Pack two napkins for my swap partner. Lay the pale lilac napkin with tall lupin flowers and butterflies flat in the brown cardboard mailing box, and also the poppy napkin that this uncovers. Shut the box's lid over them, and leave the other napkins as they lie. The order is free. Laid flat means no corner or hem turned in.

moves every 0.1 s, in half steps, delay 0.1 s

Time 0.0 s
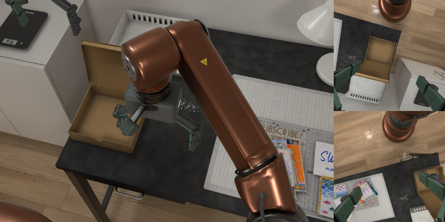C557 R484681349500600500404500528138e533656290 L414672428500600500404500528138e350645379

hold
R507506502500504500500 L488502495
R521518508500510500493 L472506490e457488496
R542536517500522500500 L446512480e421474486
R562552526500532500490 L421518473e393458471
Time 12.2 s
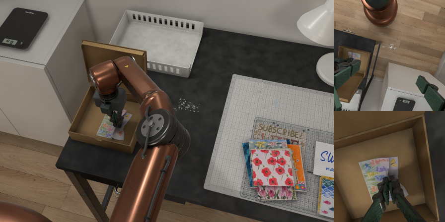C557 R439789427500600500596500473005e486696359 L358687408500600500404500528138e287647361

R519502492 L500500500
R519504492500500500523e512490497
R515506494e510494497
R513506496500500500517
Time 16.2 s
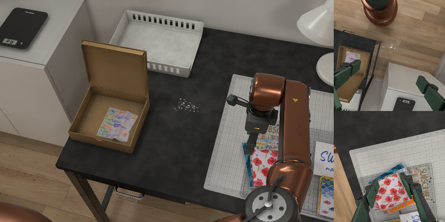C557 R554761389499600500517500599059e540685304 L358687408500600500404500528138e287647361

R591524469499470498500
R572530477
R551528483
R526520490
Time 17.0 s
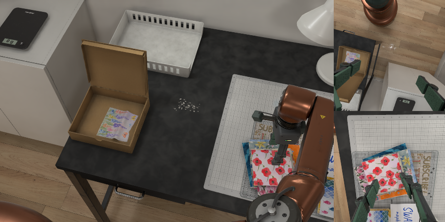C557 R569767384500600500503500600059e542689303 L358687408500600500404500528138e287647361

hold
hold
R500516500500500500495
R500534500500500500487
R499552498
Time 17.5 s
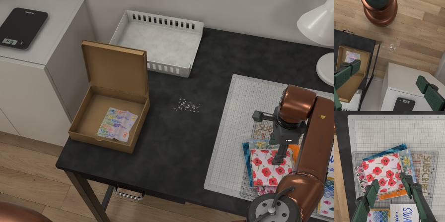C557 R569769384500600500503500600055e542690303 L358687408500600500404500528138e287647361

R500558500502500499492
R498550499
R498538501e501512504
R498528501e499506504
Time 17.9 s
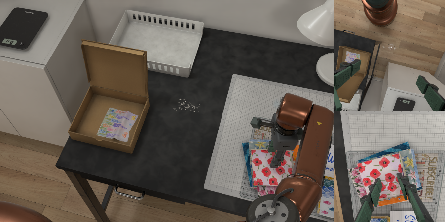C557 R569778384500600500503500600044e542694303 L358687408500600500404500528138e287647361

R500522500
R500514500
R501506502500502500494
R500500506
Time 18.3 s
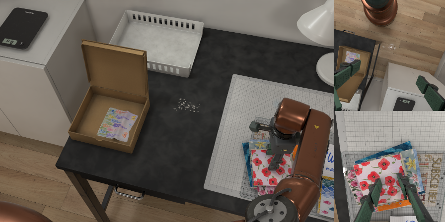C557 R569782384500600500503500600044e542695304 L358686408500600500404500528138e287647361

R501500510500500500490
R500500513500500500490
R500500513500500500490
R500500513500500500490
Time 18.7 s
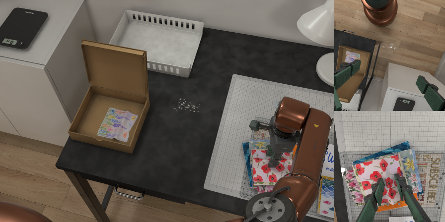C557 R569782386500600500503500600026e541696306 L358687408500600500404500528138e287647361

R500500515500500500490
R500500515500500500490
R500500513500500500493
R500500508500500500495
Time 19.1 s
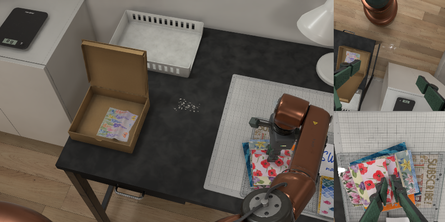C557 R569782389500600500503500600010e540697309 L358687408500600500404500528138e287647361

hold
R501500504
R499498502
R499484502
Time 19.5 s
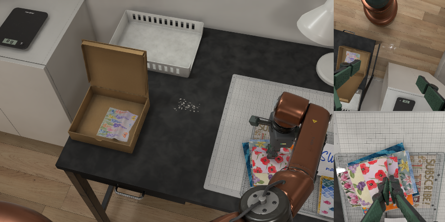C557 R569782390499600500503500600003e539697310 L358687408500600500404500528138e287647361

R500464500
R498432501
R496408499
R485392498
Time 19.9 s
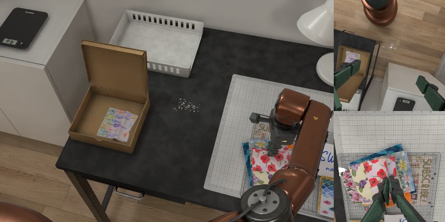C557 R569775390500600500503500600003e540693309 L358687408500600500404500528138e287647361

R475390499
R468406499
R469430501
R479462500
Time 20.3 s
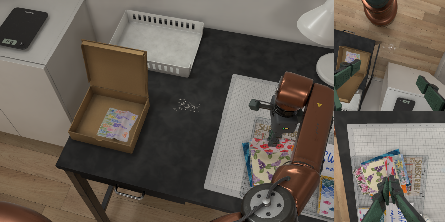C557 R565757390500600501503499600003e539685306 L358687408500600500404500528138e287647361

hold
hold
hold
hold
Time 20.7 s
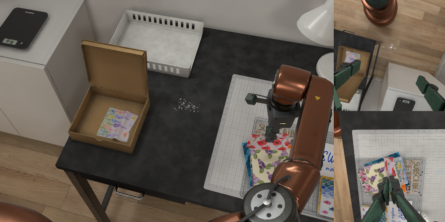C557 R563754390500600500503500600003e539684306 L358687408500600500404500528138e287647361

hold
hold
hold
hold
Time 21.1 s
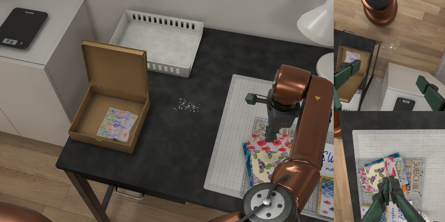C557 R563754390500600500503500600003e539684306 L358687408500600500404500528138e287647361

R483498505500494500500
R460498512500486500500
R427498522500476500500e493486506
R404498528499468498500e491484511
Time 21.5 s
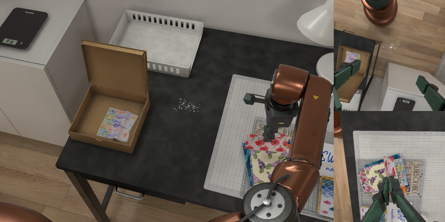C557 R559754391500600500499500600003e539684307 L358687408500600500404500528138e287647361

R387498533500464500500e489486518
R380500538500460500500e485488525
R376500539500460500500
R373500537500458500500
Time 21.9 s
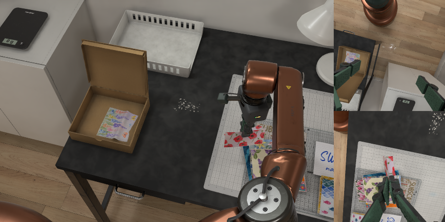C557 R540754397500600500477500597003e536681311 L358687408500600500404500528138e287647361

R373500537500460500500
R374500539501458502500
R376500539501460502500
R375500537501458502500
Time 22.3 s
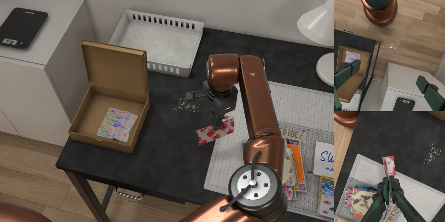C557 R518754404501600500454500589003e532681319 L358687408500600500404500528138e287647361

R375500537500460500500
R375500537500458500500e454496562
R375500537501460502500e448494565
R373498537501458502500
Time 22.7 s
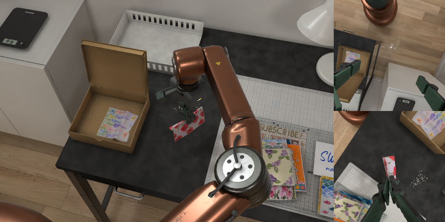C557 R494754411500600500431500572003e524680330 L358687408500600500404500528138e287647361

R375500537501460502500
R373500537500458500500
R375500537500460500500
R373500537500458500500
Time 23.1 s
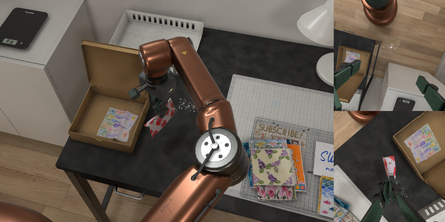C557 R475754417500600500417500556003e513681341 L358687408500600500404500528138e287647361

R375502537502460501500
R379508536502460501500
R393526532502468501500
R410548527500478500500
